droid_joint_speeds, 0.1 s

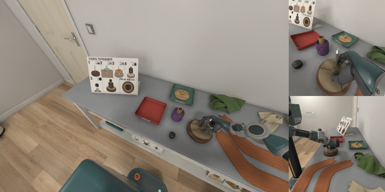R joints 70 67 -95 97 120 -33 -15, 500 -186 67, -25 44 -87, 87 48 0, 34, tips 15 22 125, 24 71 126, 6 72 125, -10 40 66, -21 39 60. Torso joints 691. Base. Camera 124 29 630, 60 29 -75, 43 -90 0

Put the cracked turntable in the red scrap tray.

[0.02, -0.02, 0.00, -0.02, 0.00, -0.04, 0.01, 0.75, 0.001, 0.011, 0.000, 0.000, -0.016, 0.000, 0.000, -0.023, 0.001, 0.000, 0.000, 0.000, 0.000, 0.000, 0.000, 0.000, 0.000, 0.000, 0.00]
